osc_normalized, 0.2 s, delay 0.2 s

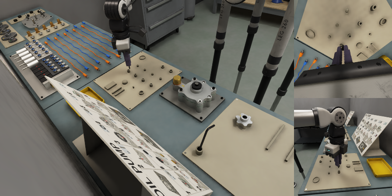R 690 -143 62, 0 0 -100, 45 89 0, 8. Base. Camera 923 521 527, -28 -65 -71, -85 51 -13

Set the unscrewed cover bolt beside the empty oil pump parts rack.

[-0.002, -0.008, -0.004, 0.004, 0.006, -0.004, 0.90, 0.000, 0.000, 0.000]
